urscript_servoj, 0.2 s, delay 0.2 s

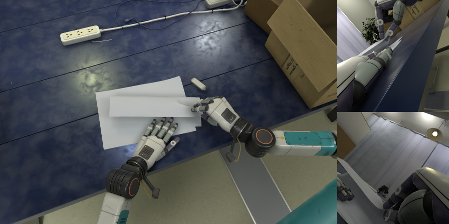R joints 55 49 -69 125 -28 -41 84, 580 -33 789, 69 38 -62, 54 29 79, 0, tips 14 42 123, 24 51 120, 5 50 124, -8 28 64, -17 31 56. L joints 24 43 -22 118 67 -45 -20, 525 104 694, 26 -37 -89, -57 69 -45, 26, tips 54 -104 74, 27 -140 92, 4 -150 97, -18 -143 91, -40 -121 80. Torso joints 204. Camera 208 242 1596, 43 -20 -88, -37 -93 4
servoj([0.9646, 0.8552, -1.2016, 2.1779, -0.4963, -0.7119, 1.4739]) # right
rq_move(255) # right
set_thumb([0.014, 0.042, 0.123]) # right
set_index([0.024, 0.051, 0.120]) # right
set_middle([0.005, 0.050, 0.124]) # right
set_ring([-0.008, 0.028, 0.064]) # right
set_little([-0.017, 0.031, 0.056]) # right
servoj([0.4188, 0.7492, -0.3881, 2.0626, 1.1628, -0.7905, -0.3517]) # left
rq_move(185) # left
set_thumb([0.054, -0.104, 0.074]) # left
set_index([0.027, -0.140, 0.092]) # left
set_middle([0.004, -0.150, 0.097]) # left
set_ring([-0.018, -0.143, 0.091]) # left
set_little([-0.040, -0.121, 0.080]) # left
set_torso([0.204])

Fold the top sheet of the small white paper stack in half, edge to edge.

servoj([0.9416, 0.8278, -1.2044, 2.2059, -0.5135, -0.8028, 1.4497]) # right
set_thumb([0.016, 0.057, 0.117]) # right
set_index([0.022, 0.047, 0.118]) # right
set_middle([0.005, 0.041, 0.120]) # right
set_ring([-0.008, 0.028, 0.062]) # right
set_little([-0.016, 0.031, 0.057]) # right
servoj([0.4018, 0.7317, -0.3845, 2.0803, 1.0899, -0.7979, -0.2838]) # left
rq_move(189) # left
set_index([0.027, -0.139, 0.094]) # left
set_middle([0.003, -0.148, 0.099]) # left
set_ring([-0.017, -0.143, 0.091]) # left
